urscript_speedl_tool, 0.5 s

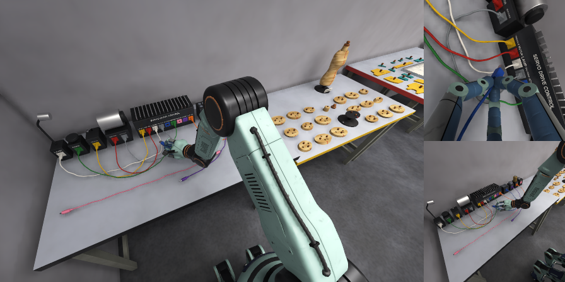R -218 620 522, -75 39 53, 36 -43 83, 2, tips 0 -10 147, 7 4 147, -9 5 148. Base. Camera 681, 0 75 67, 100 0 0

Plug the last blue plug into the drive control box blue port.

speedl(in_tool([-0.015, 0.066, 0.024, -0.41, -0.19, 0.28]), a=5)
rq_move(255)
set_thumb([0.000, 0.000, 0.000])
set_index([0.000, 0.000, 0.000])
set_middle([0.014, -0.007, -0.007])
set_base([0.000, 0.000, 0.000])
